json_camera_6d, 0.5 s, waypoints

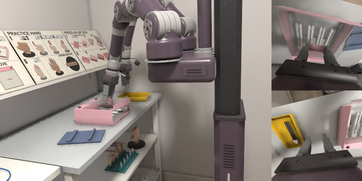R -64 -47 1493, 1 97 24, -36 23 -90, 40. L -151 36 1284, -19 95 23, -37 14 -92, 49. Base. Camera 425, -8 -97 -22
{"right": {"position": [-0.064, -0.047, 1.493], "rotation": [0.932, 0.079, -0.355, -0.364, 0.229, -0.903], "gripper": 0.040}, "left": {"position": [-0.151, 0.036, 1.284], "rotation": [0.908, 0.264, -0.326, -0.371, 0.144, -0.917], "gripper": 0.049}, "base": [0.000, 0.000, 0.000]}

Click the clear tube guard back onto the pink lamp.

{"right": {"position": [-0.064, -0.047, 1.493], "rotation": [0.932, 0.079, -0.355, -0.364, 0.228, -0.903], "gripper": 0.040}, "left": {"position": [-0.152, 0.053, 1.294], "rotation": [0.908, 0.268, -0.322, -0.369, 0.148, -0.918], "gripper": 0.039}, "base": [0.000, 0.000, 0.000]}
